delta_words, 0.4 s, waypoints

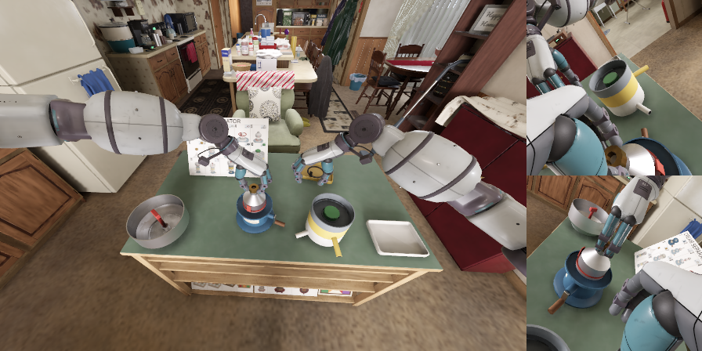R 177 477 457, 0 100 0, -97 0 26, 56, tips 21 20 153, 30 96 155, 6 96 154. L -34 482 421, 1 100 1, -100 1 9, 26, tips 23 -33 153, 30 -79 154, 6 -79 155. Base. Head 0 45. Camera 1457, 0 71 71, 100 0 0

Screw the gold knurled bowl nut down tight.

R right 0 open 1m500500500 L left 1 cw 18 close 15t502465488i499520493m501513495 B500500500
